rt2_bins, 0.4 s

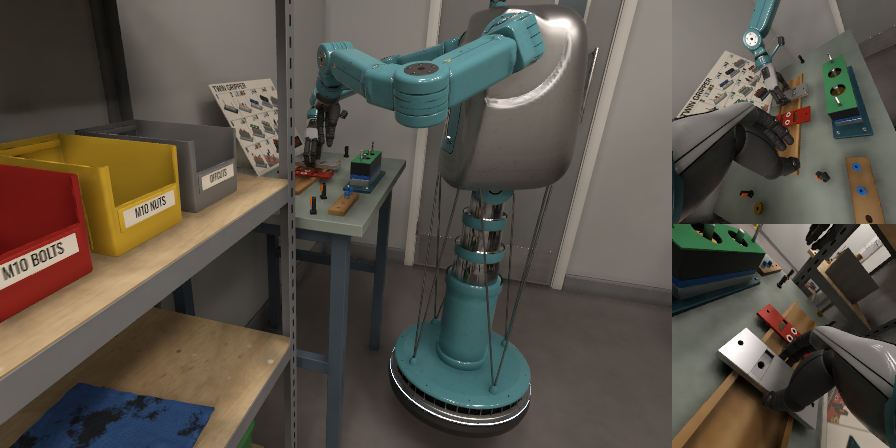R 540 -134 877, 0 0 -100, 15 99 0, 50, tips 15 13 124, 23 78 125, 6 78 125. L 455 147 1004, 0 2 -100, -42 91 2, 21, tips 15 -29 125, 23 -64 126, 6 -65 126. Base. Camera 294 1220 1210, 11 -92 -37, -99 -13 3

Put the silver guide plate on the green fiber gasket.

0 128 128 133 128 128 128 161 127 120 130 128 132 128 129 132 129 128 128 128 128 128 128 199 128 128 128 128 128 128 128 128 128 128 128 128
